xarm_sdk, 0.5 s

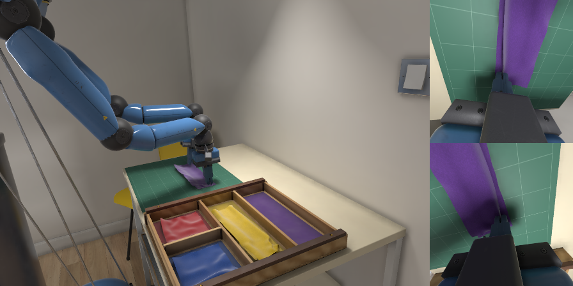R 567 -64 808, 5 0 -100, 100 -7 5, 2. L 566 138 819, -17 1 -99, -98 6 17, 2. Base. Camera 195 -1021 1286, 37 88 -31, 91 -41 -7
right.set_servo_cartesian([567.0, -64.3, 807.8, 177.3, -0.4, 86.0])
right.set_gripper_position(18)
left.set_servo_cartesian([566.4, 137.7, 819.1, 170.2, -0.1, -93.7])
left.set_gripper_position(18)
base.move(0.0, 0.0, 0.0)

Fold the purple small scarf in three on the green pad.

right.set_servo_cartesian([573.6, -64.9, 805.5, 177.1, -0.4, 86.0])
right.set_gripper_position(0)
left.set_servo_cartesian([566.9, 137.6, 818.8, 170.1, -0.1, -93.7])
left.set_gripper_position(0)
base.move(0.1, 0.0, 0.0)
